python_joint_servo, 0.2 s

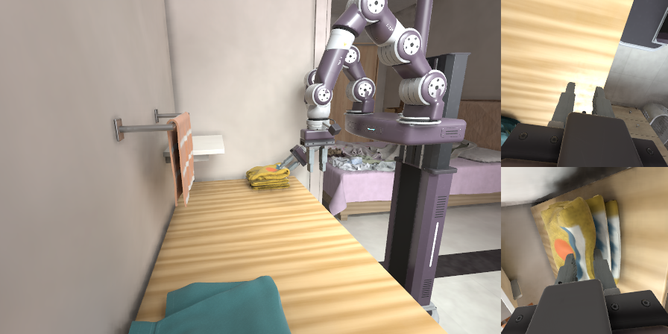R joints 7 27 84 84 -1 -66 86, 403 -229 855, 77 -8 -63, -64 0 -77, 28. L joints 5 41 -3 119 0 23 -95, 422 219 980, -1 0 -100, -100 0 1, 30. Torso joints 791. Base. Camera 742 1007 1212, -13 -96 -26, -99 14 -3
right.servo_j([0.123, 0.478, 1.462, 1.463, -0.013, -1.146, 1.494])
right.gripper.move(0.028)
left.servo_j([0.085, 0.711, -0.049, 2.084, 0.007, 0.406, -1.659])
left.gripper.move(0.030)
torso.move(0.791)
base.move(0.000, 0.000, 0.000)

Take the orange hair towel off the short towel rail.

right.servo_j([0.116, 0.490, 1.460, 1.519, 0.004, -1.192, 1.493])
left.servo_j([0.085, 0.725, -0.042, 2.078, 0.007, 0.391, -1.659])
torso.move(0.798)
